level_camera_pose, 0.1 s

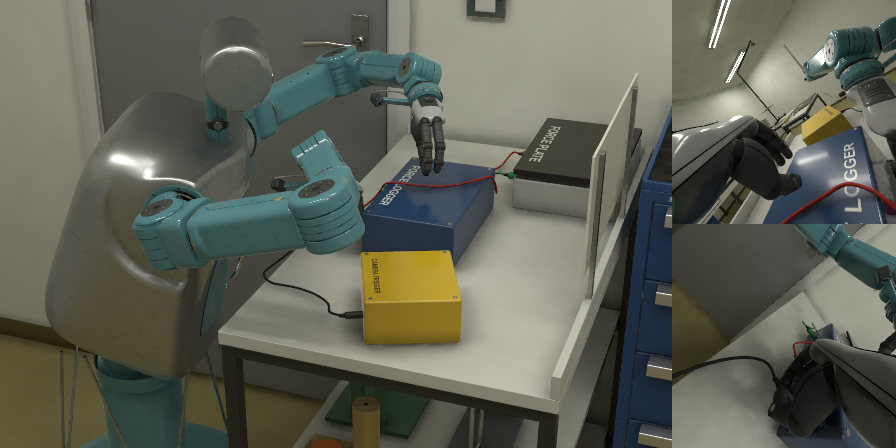R 15 907 1836, 16 98 -7, 38 0 92, 2, tips 18 34 107, 19 56 107, 7 45 63. L 154 787 1872, 2 86 -51, -17 50 85, 24, tips 15 -27 124, 21 -66 125, 4 -66 125. Base. Camera 929, -1 43 90, 100 2 0
R504727709516598493538500592002t500500500i500500500m500500500 L539697718502586449483550585024t500500500i500500500m500500500 B500500500

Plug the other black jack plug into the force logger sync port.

R504727709516598493538500592000t500503499i501496497
